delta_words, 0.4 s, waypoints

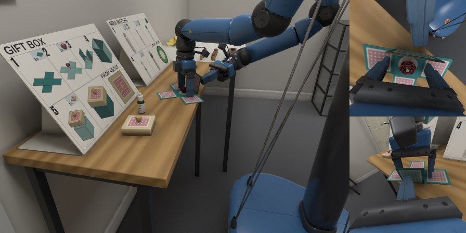R 108 311 923, -80 27 -53, -55 0 83, 0. L 35 341 904, 0 100 0, 28 0 -96, 93. Base. Camera 354, -1 45 89, 100 2 0

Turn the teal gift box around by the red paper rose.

R right 21 down 15 away 6 tipaway 3 cw 2 tipright 5 L down 2 cw 1 open 1 B500500500
